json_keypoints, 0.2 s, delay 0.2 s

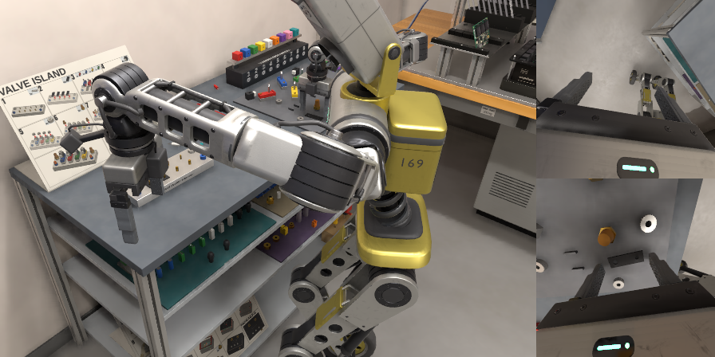R 166 -541 35, 0 0 -100, -92 40 0, 78. L 385 383 317, 0 0 -100, 0 -100 0, 110. Base. Camera 103 933 805, 12 -80 -59, -99 -15 1
{"right": {"points": [166.4, -541.8, 154.9, 211.3, -560.8, 34.8, 121.6, -522.2, 34.9]}, "left": {"points": [384.6, 382.7, 436.9, 384.7, 317.7, 316.9, 384.6, 447.7, 316.9]}, "base": [0.0, 0.0, 0.000]}

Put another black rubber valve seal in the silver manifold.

{"right": {"points": [166.3, -540.6, 136.0, 211.1, -559.6, 15.9, 121.4, -521.0, 16.0]}, "left": {"points": [384.5, 382.6, 436.6, 384.7, 317.7, 316.6, 384.5, 447.7, 316.6]}}
